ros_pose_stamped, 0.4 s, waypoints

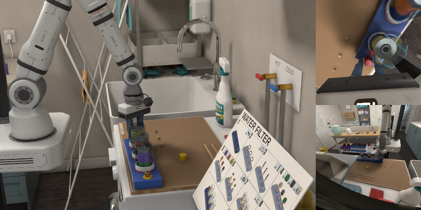R 422 2 63, 0 0 -100, -77 -64 0, 31. Base. Camera 450 -1549 708, 3 94 -33, 100 -5 -3
pose: {position: {x: 0.4219, y: 0.0023, z: 0.0628}, orientation: {x: 0.905, y: -0.425, z: 0.000, w: 0.001}}
gripper: {position: 0.0314}
base: {forward: 0.0000, left: 0.0000, turn_left: 0.000}

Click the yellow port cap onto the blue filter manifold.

pose: {position: {x: 0.4297, y: -0.0019, z: 0.1764}, orientation: {x: 0.914, y: -0.406, z: 0.001, w: 0.000}}
base: {forward: 0.0001, left: 0.0000, turn_left: 0.000}
